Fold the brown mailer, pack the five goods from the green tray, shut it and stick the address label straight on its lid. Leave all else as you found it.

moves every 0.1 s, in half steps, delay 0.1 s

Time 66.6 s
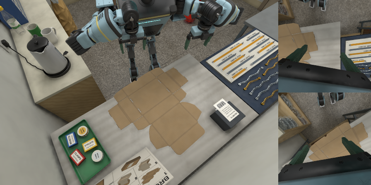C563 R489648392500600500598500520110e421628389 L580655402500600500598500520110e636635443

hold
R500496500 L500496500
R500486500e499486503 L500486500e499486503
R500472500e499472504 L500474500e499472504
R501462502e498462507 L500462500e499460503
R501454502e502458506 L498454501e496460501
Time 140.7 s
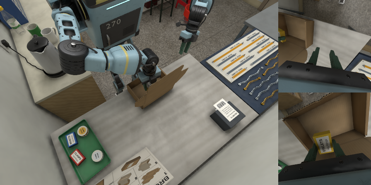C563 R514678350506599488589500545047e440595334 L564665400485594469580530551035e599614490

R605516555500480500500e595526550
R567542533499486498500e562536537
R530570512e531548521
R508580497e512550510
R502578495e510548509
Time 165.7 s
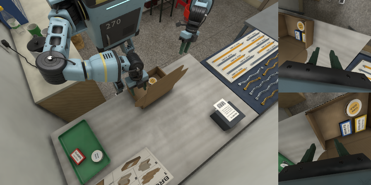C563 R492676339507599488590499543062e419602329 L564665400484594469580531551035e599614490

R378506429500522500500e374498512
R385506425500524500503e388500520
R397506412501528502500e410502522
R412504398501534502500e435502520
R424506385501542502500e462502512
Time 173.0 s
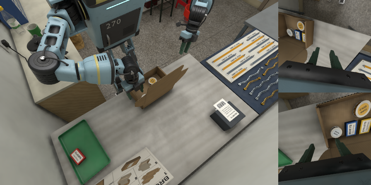C563 R491677337509599487583500556069e409602329 L564665400484594469580531551035e599614490

R383502419495500498500e378498528
R401502404496500499500
R421502388495500498505
R441506379495500498500
R456506369495500498500
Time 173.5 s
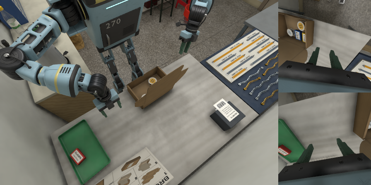C563 R458677310512598483583500556078e379602335 L564665400484594468580531551035e599614490

R464506366495500498500e516502492
R467506369495502498504e529502487
R470506372495502498500
R472506376495500498500
R475506392495500498500
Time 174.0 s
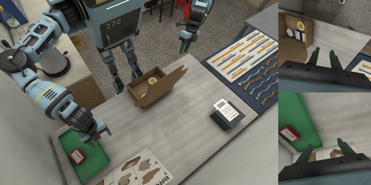C563 R448679274515597479583499556082e383604334 L564665400484594468580531551035e599614490

R481500413495500498500
R484498423495500498500
R485500425491500499504
R486504422480502499500
R487504430473504497500
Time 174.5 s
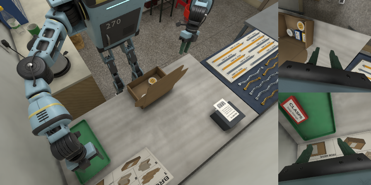C563 R442679251517596476583500556082e399610330 L564665400485594469580530551035e599614490

R494504460482504498500
hold
hold
hold
R502500499
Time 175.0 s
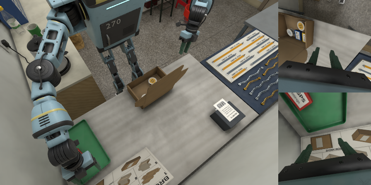C563 R439680239517591463584506554086e403613330 L564665400484594469580531551035e599614490

hold
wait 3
R474500527508490504493e463484505
R443500555516480509485
R422500571522474513500
R418502579526472514493
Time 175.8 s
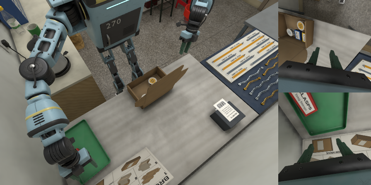C563 R434680244517594469580506560071e395610331 L564665400484594468580531551035e599614490

R423502575526474512500
R435504566521476510500
R461502540513486506500
R486500514
R499500503503498501500
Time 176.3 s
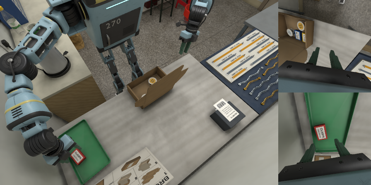C563 R416680262511599490565500576064e379608336 L564665400484594469580531551035e599614490

hold
hold
R492538496505504507496e526510490
R485574495510506511494e553530483
R486584497510506511500e558542485
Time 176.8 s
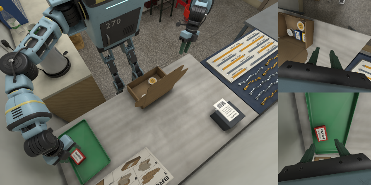C563 R415684262509599492565500576064e381609335 L564665400484594468580531551035e599614490

R491572499505504509500
R499544504
R505516509
R509500512500500500500
R509500512
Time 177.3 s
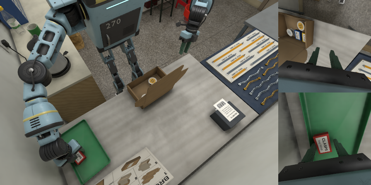C563 R414699262503600497567500574058e391617333 L564665400484594469580531551035e599614490

R506502504499500496500
R499508498495500493500
R497514497490500491500
R497516499490500489500
R498510501493500492500
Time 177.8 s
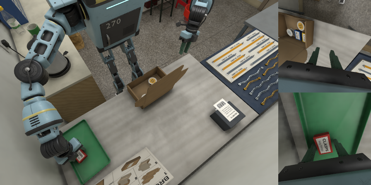C563 R415700263506600495567500574058e386617334 L564665400484594469580531551035e599614490

hold
R502500499
R499500498500500500478
hold
hold
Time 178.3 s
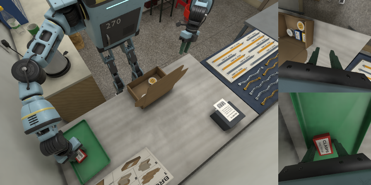C563 R414702263510599490567500574057e384617335 L564665400484594469580531551035e599614490

hold
hold
hold
R501464502
R505430509
R525420533500504500500
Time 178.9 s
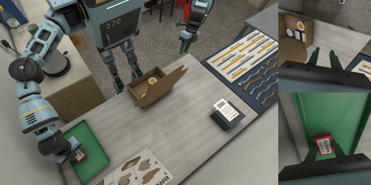C563 R414697263510599490567500574047e382616335 L564665400484594469580531551035e599614490

R546432562502506499500e453454517
R566450582500506500500
R581472598500508500500
R590486607502508499500
R594486611502508499500e505490496
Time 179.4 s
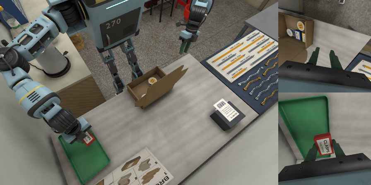C563 R431683284510599489572501570047e371606339 L564665400484594469580531551035e599614490

R592484611502510499500e517488489
R589482608502510499500e527492486
R592482605502508499500e544494480
R597484603502506499500e562496473
R605490596502506499500e584498467
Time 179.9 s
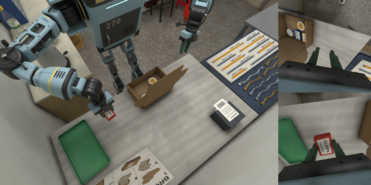C563 R456678314509599489577500564047e377604336 L564664400485594469580530551035e599614490

R614494586500506500500e607500467
R620496578500506500500e622502472
R624496572e632504482
R625500569502504499500e636508493
R627496568e636508506
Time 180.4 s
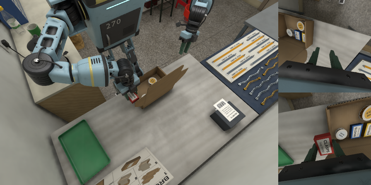C563 R488677337508599489580500560047e407604329 L564665400484594469580530551035e599614490

R625498569500504500500e635508519
R623500568e631510531
R615514564499502498500e621516541
R602532557499504498500e604528545
R568556535e569538537
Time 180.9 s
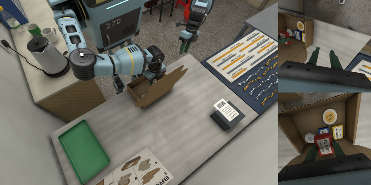C563 R522679355507599489582501557047e444607336 L564665400484594469580530551035e599614490

R529578509e529546521
R504574494e508542510
R498554494e502530506
R499530498
hold
